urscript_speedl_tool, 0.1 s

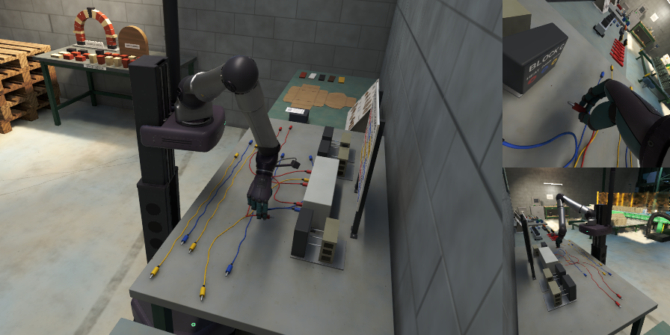R 80 787 1020, 0 100 0, -23 0 -97, 8, tips 15 35 124, 24 59 125, 6 56 125, -10 43 56, -22 42 51. Base. Camera 855, 3 51 86, 100 -5 0

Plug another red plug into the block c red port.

speedl(in_tool([0.090, -0.001, 0.036, 0.00, -0.01, 0.18]), a=5)
rq_move(255)
set_thumb([0.000, 0.000, 0.000])
set_index([0.000, 0.000, 0.000])
set_middle([0.000, 0.000, 0.000])
set_ring([0.000, 0.000, 0.000])
set_little([0.000, 0.000, 0.000])
set_base([0.000, 0.000, 0.00])
